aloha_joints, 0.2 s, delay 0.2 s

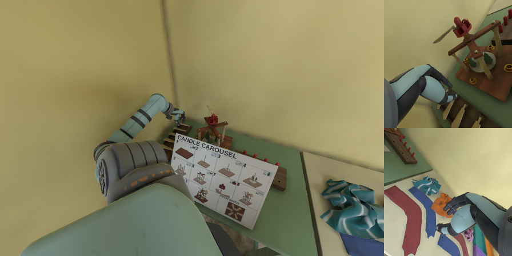R joints 29 82 -13 95 118 -76 -2, 482 -416 334, 9 -3 -100, 80 59 6, 32, tips 13 17 104, 20 61 105, 6 62 105. L joints -28 49 46 103 93 -82 14, 259 616 199, 4 -6 -100, -97 -24 -3, 5, tips 13 -27 104, 13 -52 105, 5 -36 62. Torso joints 341. Base. Head 61 41. Camera 52 74 678, 34 66 -67, 87 -48 -3
[-0.481, 0.861, 0.807, 1.798, 1.623, -1.433, 0.245, 0.06, 0.013, -0.027, 0.104, 0.013, -0.052, 0.105, 0.005, -0.036, 0.062, 0.506, 1.439, -0.223, 1.664, 2.063, -1.321, -0.033, 0.40, 0.013, 0.017, 0.104, 0.020, 0.061, 0.105, 0.006, 0.062, 0.105, 0.341, 0.000, 0.000, 0.000, 1.066, 0.718]

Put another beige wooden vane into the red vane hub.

[-0.561, 0.597, 0.829, 1.846, 1.414, -1.322, 0.319, 0.07, 0.013, -0.027, 0.104, 0.014, -0.051, 0.105, 0.005, -0.036, 0.062, 0.508, 1.441, -0.222, 1.664, 2.065, -1.322, -0.032, 0.40, 0.013, 0.017, 0.104, 0.020, 0.061, 0.105, 0.006, 0.062, 0.105, 0.340, 0.000, 0.000, 0.000, 1.065, 0.718]
